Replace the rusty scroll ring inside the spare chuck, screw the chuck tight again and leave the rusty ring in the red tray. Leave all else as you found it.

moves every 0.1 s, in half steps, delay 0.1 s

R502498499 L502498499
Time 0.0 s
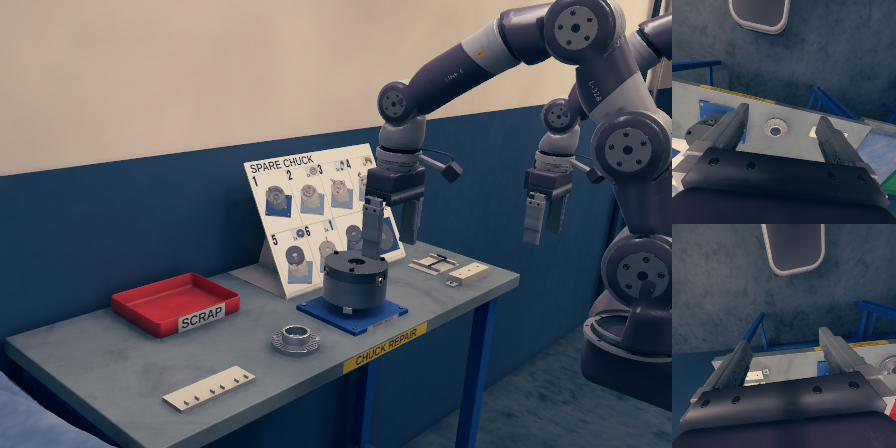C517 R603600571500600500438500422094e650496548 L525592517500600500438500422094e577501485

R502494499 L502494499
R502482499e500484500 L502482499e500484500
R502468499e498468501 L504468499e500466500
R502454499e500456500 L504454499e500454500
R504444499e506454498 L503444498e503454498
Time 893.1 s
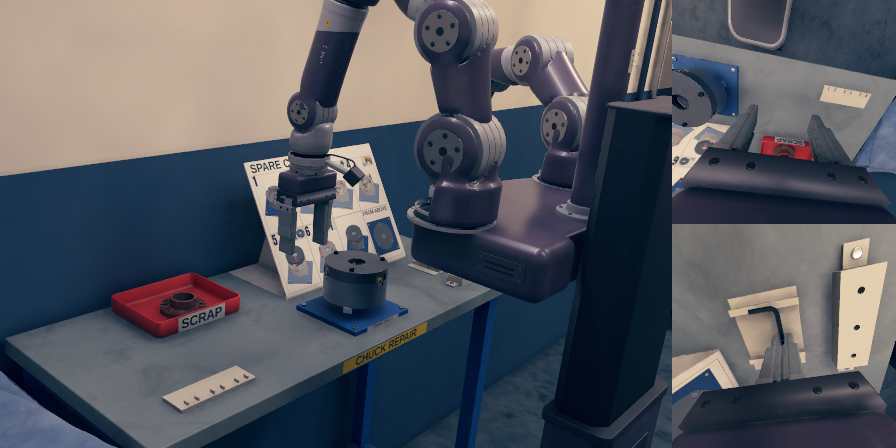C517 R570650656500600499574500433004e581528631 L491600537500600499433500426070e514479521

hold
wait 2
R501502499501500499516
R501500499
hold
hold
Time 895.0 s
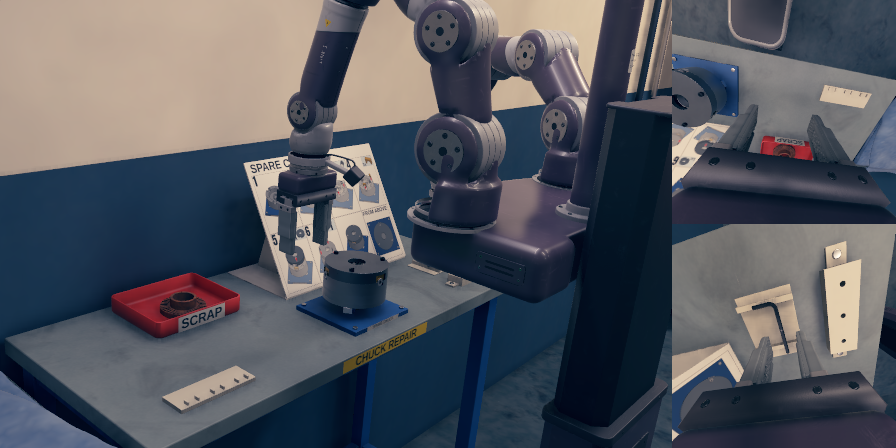C517 R570642655500600500568500427034e582521629 L491601537500600499433499426070e514479521

R503462486500534500500
R503462486500536500506
R503460489500534500500
R503462492499534501504
R505464487499534501500
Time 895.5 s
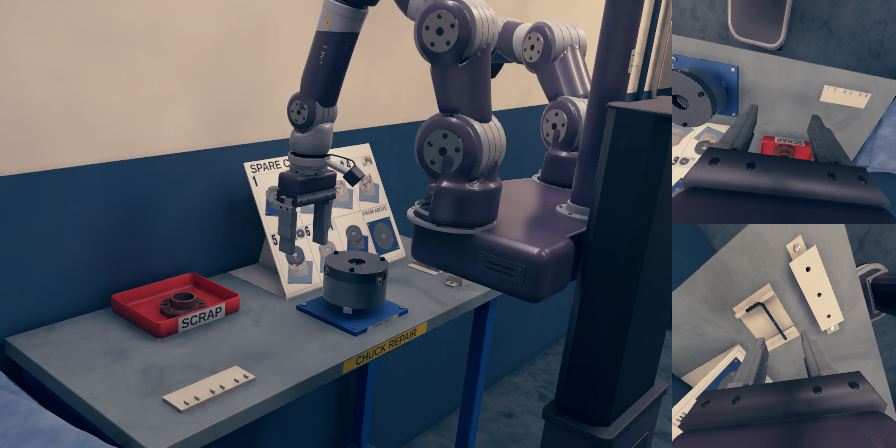C517 R571632652500600501543500410047e583512625 L491601537500600499433499426070e514479521

R505466485499536499503
R505466482499534499500
R505466482500534500503
R505466482500534500500
R506466483500536500503
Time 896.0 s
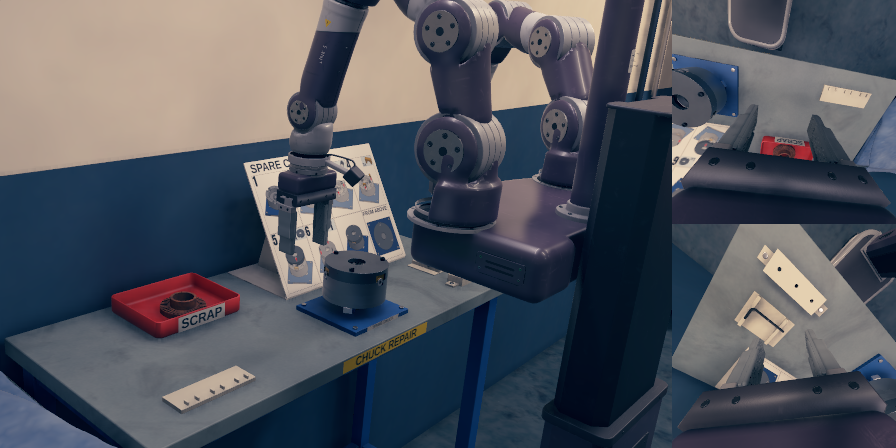C517 R572623649500600500513500401057e585503620 L491601537500600499433499426070e514479521

R506466483500536500500
R506468483499534499503
R503468483497534500500
R505468482499534501503
R503466480500534500500
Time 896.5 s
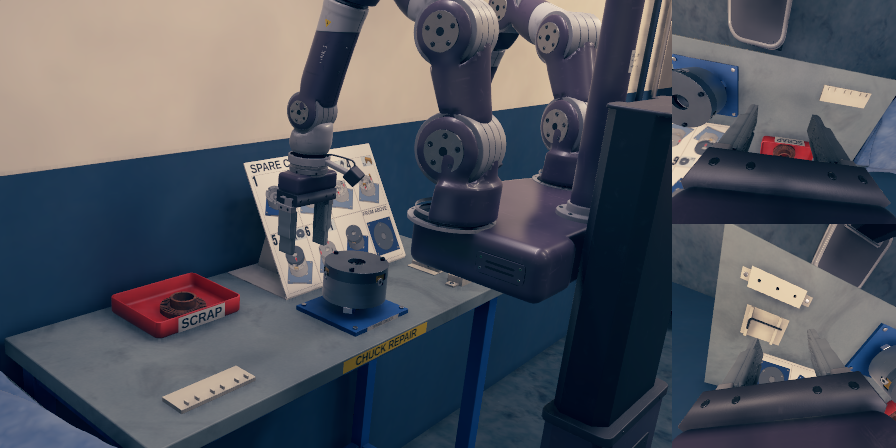C517 R573615645500600500481500402063e587496615 L491601537500600499433499426070e514479521

R503466480500534500500
R505468482500534500500
R503472483500530500504
R503478486499522499500
R505484490499516499500
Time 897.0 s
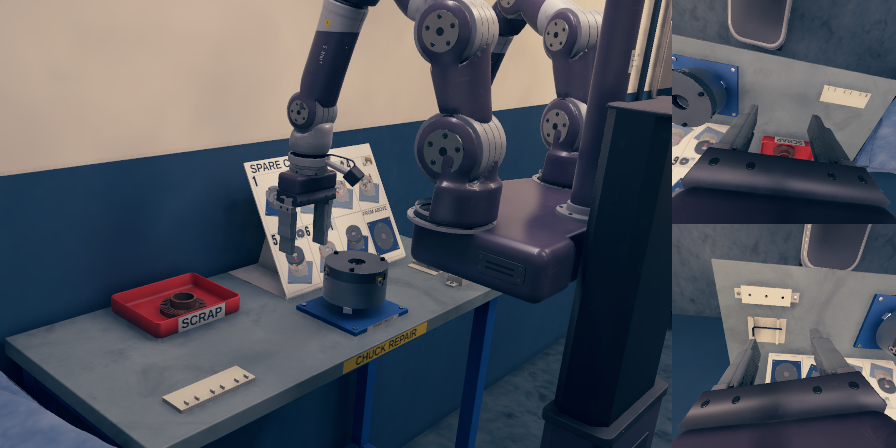C517 R574607641500600501452500412070e590489609 L491601537500600499433499426070e514479521

hold
hold
hold
hold
R500498497
hold
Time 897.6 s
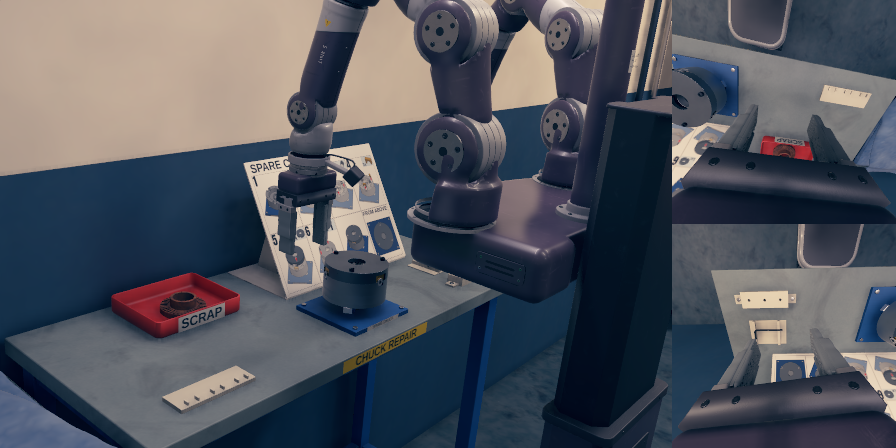C517 R574605640501600500446500416070e590488607 L491601537500600499433499426070e514480521

hold
hold
hold
hold
hold
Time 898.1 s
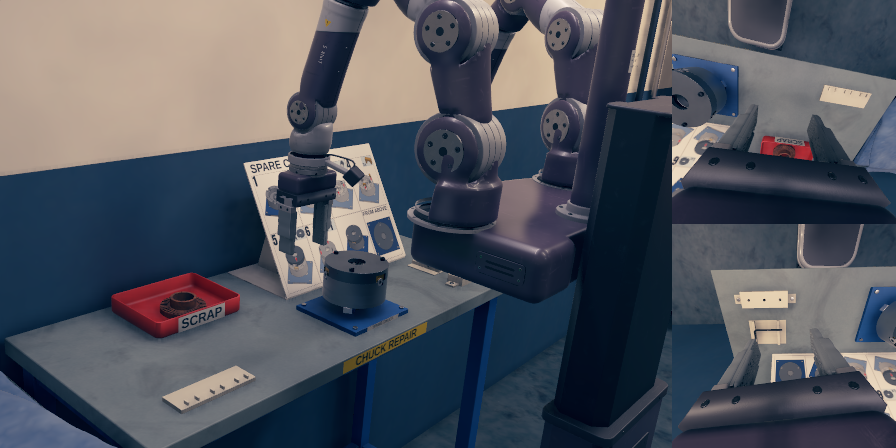C517 R574605639501600500446500416070e590488607 L491601537500600499433499426070e514480521

hold
hold
hold
hold
hold
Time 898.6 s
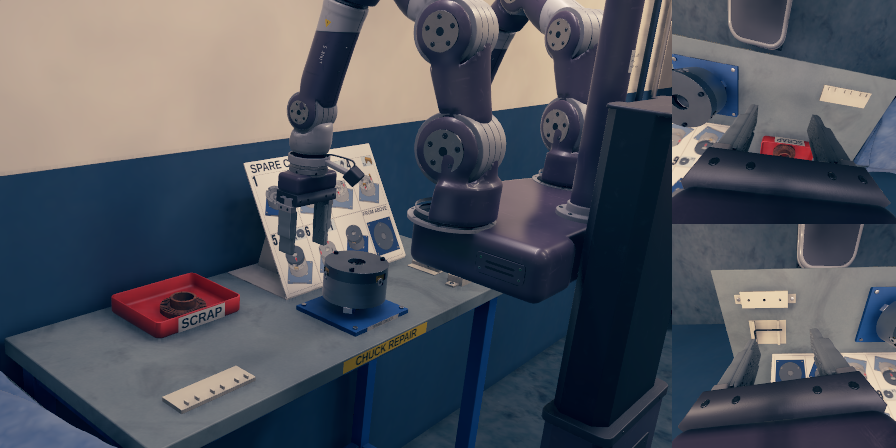C517 R574605639501600500446500416070e590488607 L491601537500600499433499426070e514479521

done
